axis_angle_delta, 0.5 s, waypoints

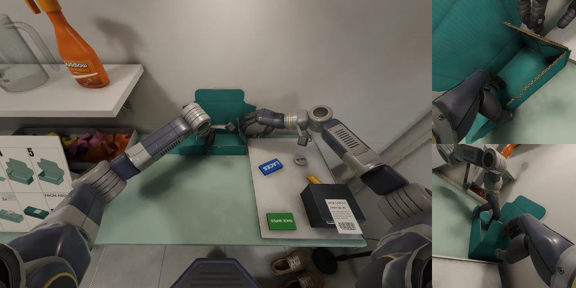R 581 -133 92, 18 51 -84, 27 80 54, 36, tips 15 21 124, 21 70 125, 4 73 125, -12 74 121, -27 76 109. L 572 26 22, -12 2 -99, -98 18 12, 61, tips 14 -8 124, 21 -84 125, 4 -84 125, -12 -84 122, -27 -87 109. Base. Head 0 49. Camera 110 -1 562, 66 0 -75, 0 -100 0

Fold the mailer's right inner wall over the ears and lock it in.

right position: 0.2 2.4 -2.9; rotation: -0.85 0.22 0.48 20.7; gripper: 3.9; thumb: 0.0 0.0 0.0; index: 0.1 0.5 0.1; middle: 0.0 0.0 0.0; ring: 0.0 0.0 0.0; little: 0.0 0.0 0.0
left position: -0.1 0.0 -0.5; rotation: 0.23 0.97 0.00 0.9; gripper: 4.6; thumb: 0.2 -0.9 0.0; index: 0.0 -0.1 0.0; middle: 0.0 0.0 0.0; ring: 0.0 0.0 0.0; little: 0.0 0.0 0.0
base: 0.0 0.0 0.0
